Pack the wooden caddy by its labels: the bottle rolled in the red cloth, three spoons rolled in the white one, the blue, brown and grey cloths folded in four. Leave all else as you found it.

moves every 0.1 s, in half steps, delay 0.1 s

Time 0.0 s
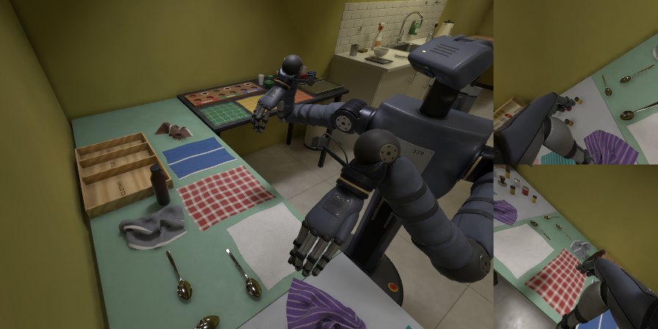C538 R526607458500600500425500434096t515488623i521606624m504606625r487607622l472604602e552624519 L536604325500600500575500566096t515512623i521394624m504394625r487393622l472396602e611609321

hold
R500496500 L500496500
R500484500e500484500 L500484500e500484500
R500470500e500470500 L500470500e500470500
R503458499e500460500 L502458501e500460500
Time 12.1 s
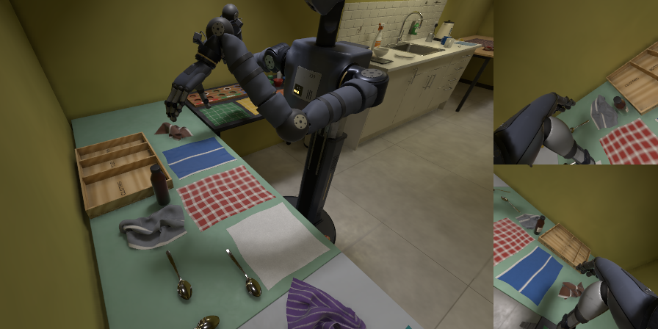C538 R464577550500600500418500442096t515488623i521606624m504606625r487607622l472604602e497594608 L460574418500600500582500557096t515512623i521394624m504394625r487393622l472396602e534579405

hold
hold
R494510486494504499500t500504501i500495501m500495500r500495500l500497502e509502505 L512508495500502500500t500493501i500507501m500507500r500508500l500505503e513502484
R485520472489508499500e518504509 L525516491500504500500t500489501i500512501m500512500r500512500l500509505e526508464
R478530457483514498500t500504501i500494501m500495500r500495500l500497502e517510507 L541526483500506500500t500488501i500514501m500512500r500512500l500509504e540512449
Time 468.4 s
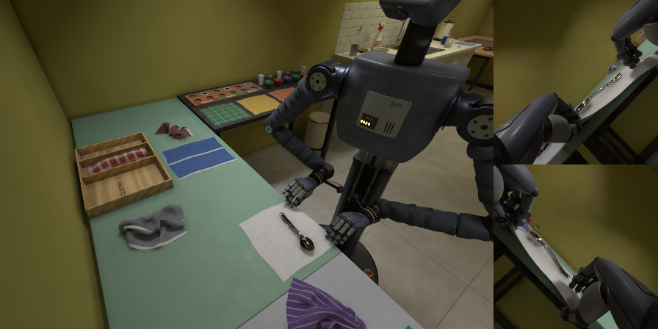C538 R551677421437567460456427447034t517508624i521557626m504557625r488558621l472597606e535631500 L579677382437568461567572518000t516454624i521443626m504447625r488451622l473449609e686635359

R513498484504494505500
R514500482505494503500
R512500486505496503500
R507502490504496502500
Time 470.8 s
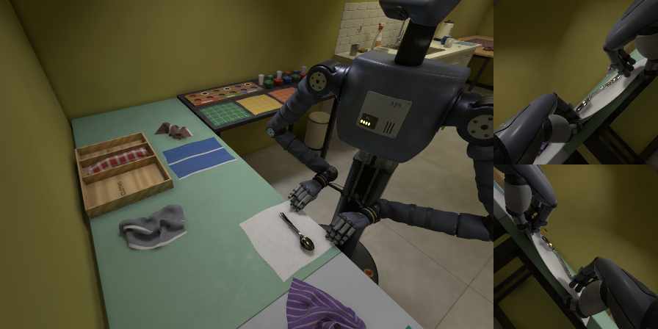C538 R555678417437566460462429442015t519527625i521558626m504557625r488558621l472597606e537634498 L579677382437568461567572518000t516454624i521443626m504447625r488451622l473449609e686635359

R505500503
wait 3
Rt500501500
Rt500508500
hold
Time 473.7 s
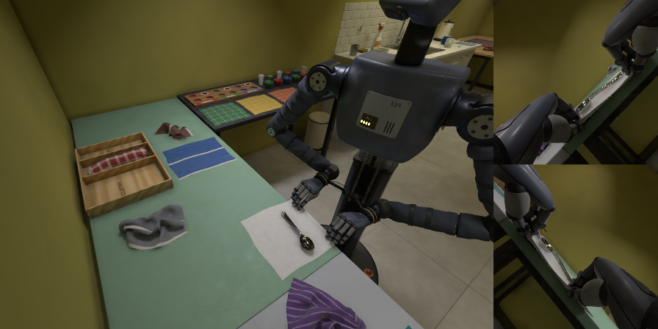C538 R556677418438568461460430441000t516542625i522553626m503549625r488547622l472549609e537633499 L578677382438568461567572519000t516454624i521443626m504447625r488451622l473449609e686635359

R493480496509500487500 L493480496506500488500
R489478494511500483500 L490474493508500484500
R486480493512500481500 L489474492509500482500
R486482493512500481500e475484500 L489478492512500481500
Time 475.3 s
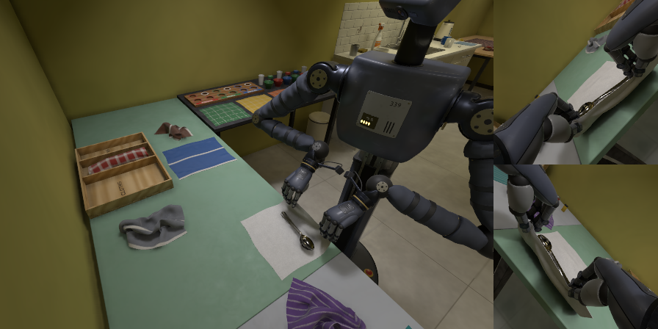C538 R547666412485599491436484425000t516543625i523553626m503550625r488547622l472549609e519621498 L569663377485598490593517534000t516454624i521442627m504447625r488451622l473449609e668635348

R487496491512500481500 L485496490512500481500
R486498493512500481500 L484498492512500481500
R486498493512500481500 L483498489512500481500
R486500493512500481500 L483500489512500481500
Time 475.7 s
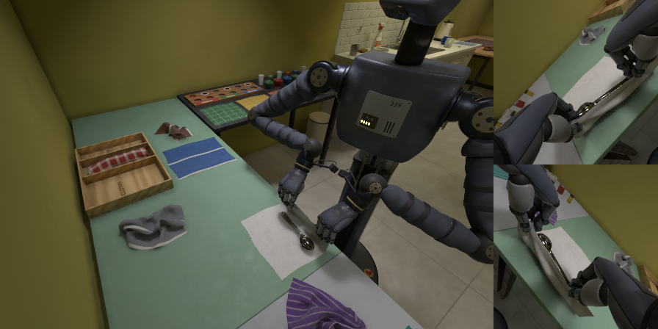C538 R545666411500600500435500424000t516543625i523553626m503550625r488547622l472549609e514618496 L566663375499600499594501534000t516454624i521442627m504447625r488451622l473449609e659635345

R487500491512500481500 L483500489512500481500
R487500491512500481500 L483500489512500481500
R487500491510500480500 L483502489512500481500
R484502492510500480500 L483502489512500481500
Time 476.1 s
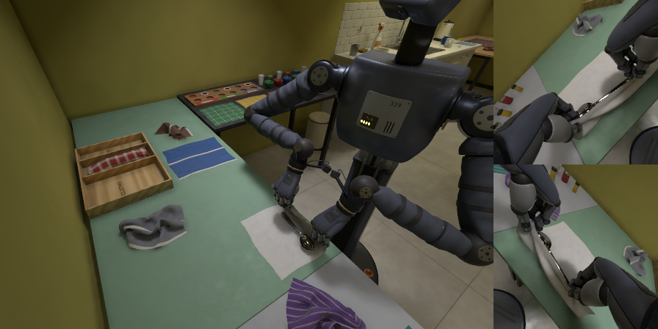C538 R543666409514599509436516425000t516543625i523553626m503550625r488547622l472549609e511615494 L563663373514599509593484534000t516454624i521442627m504447625r488451622l473449609e650634344

R484502492512500481500 L481500488512500481500
R484502492512500481500 L481502488510500480500
R485502490512500481500 L481504488510500480500
R483504489512500481500 L481506488512500481500
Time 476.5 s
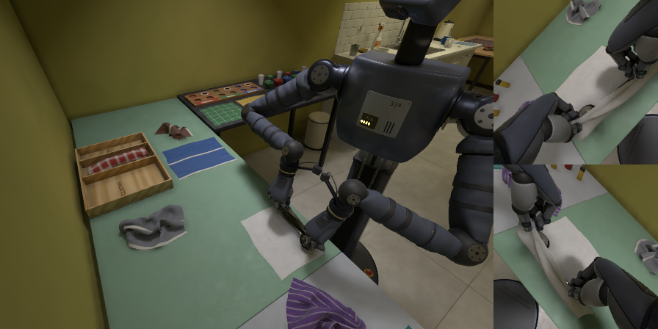C538 R539666407530593519440534428000t516543625i523553627m503550625r488547622l472549609e508612491 L559664370530594518589465531000t516454624i521442627m504447625r488451622l473449609e641632343

R483508489512500481500 L480510487512500481500
R483512489512500481500 L480514487511500483500
R487514491511500483500 L480516487510500485500
R487512491507500486500 L484514487509500487500
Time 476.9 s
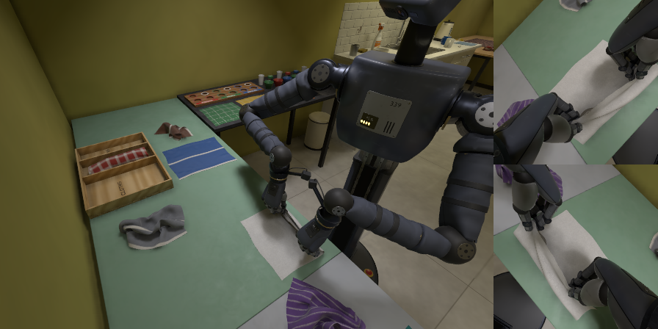C538 R537668405541587526445547431000t516543625i523553627m503550625r488547622l472549609e506612487 L556666368541588525584453528000t516454624i521442627m504447625r488451622l473449609e633630344

R489508494506500489500e492494489 L489510492506500489500
R493506496504500493500 L493508496504500493500
L496502498502500496500
hold
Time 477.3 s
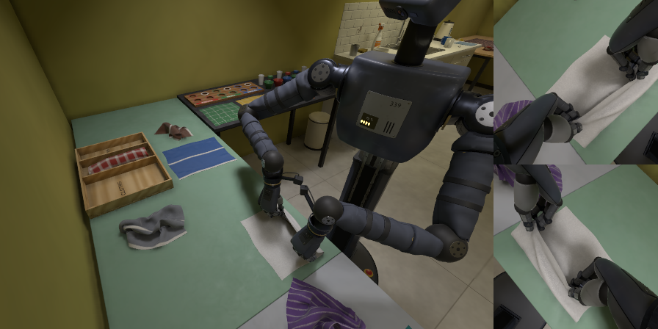C538 R535670404546584529448552432000t516543625i523553627m503550625r488547622l472549609e505611486 L554668367546584528581447526000t516454624i521442627m504447625r488451622l473449609e629630344

hold
hold
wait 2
R498502499504500497500 L498502499501500498500e497490489
R496504498505500494500 L496504498503500495500e490486484
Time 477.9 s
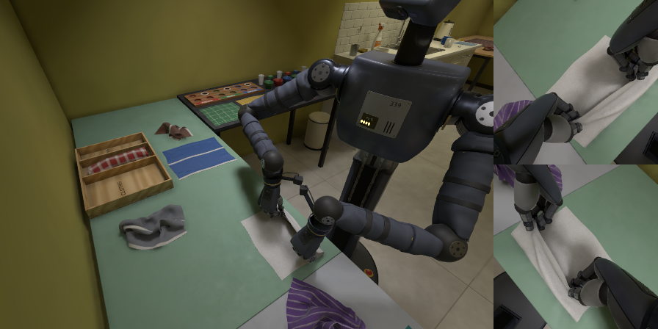C538 R535670404546584529448552432000t516543625i523553627m503550625r488547622l472549609e505611485 L554668367546584529581447526000t516454624i521442627m504447625r488451622l473449609e629629343

R493506496506500492500 L494506495506500492500e486486488
R491508495505500491500 L494506495507498490500e482484491
R491508495506500489500 L494504495506498489500e480484490
R493508496507500490500 L494504495506500489500e480484492
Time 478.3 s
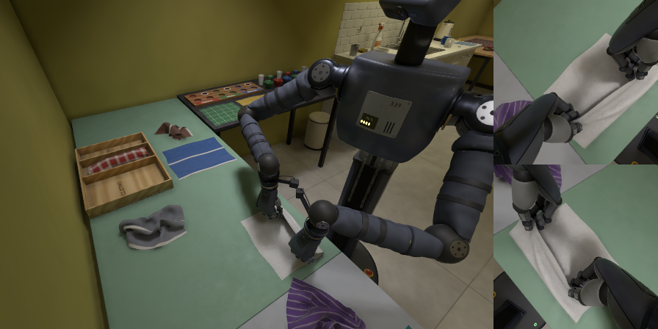C538 R534671404551579532451558435000t516543625i523553627m503550625r488547622l472549609e505612483 L553669366551580532577441524000t516454624i521442627m504447625r488451622l473449609e625625341

R493506496507500490500 L496504495507500490500e481484493
R495506497505500491500 L496504495506500492500
R496504498503500495500 L496504498503500495500
R496502498504500497500 L498502499502500496500
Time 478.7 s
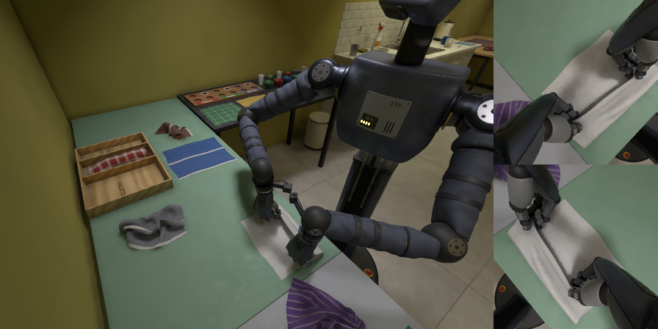C538 R533672403557574536456565438000t516543625i523553627m503550625r488547622l472549609e505613481 L552670366557574536572434521000t516454624i521442627m504447625r488451622l473449609e621623340

hold
R500502500501500498500
hold
hold
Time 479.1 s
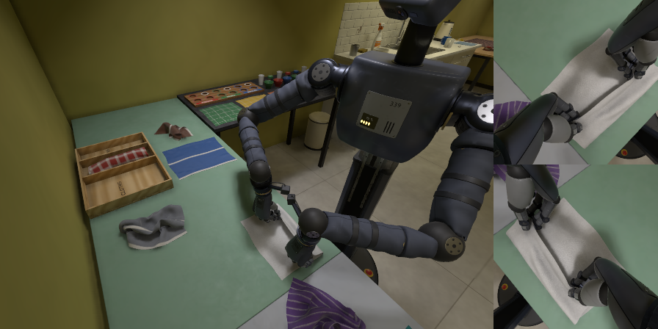C538 R532673403558573537457566439000t516543625i523553627m503550625r488547622l472549609e505613480 L552670366557573536572434521000t516454624i521442627m504447625r488451622l473449609e621623340

L500500500
R499498502t501518493i497487495r500501500 Lt501486494
R497498501499500502500t500510496i498494497m501501499r499506500l499505501 L497498496t501494497i499507497m501500499r499495500l499496500
R495498497t500495499i499507500m501510500r500510500l499513501 L494498495t500508500i500498498m500493500r500493499l499489501
R493498496499500502500t500485500i500511499m501512500r499520502l500518501 L491496495t499517501i500493499m500489500r500489500l499486500
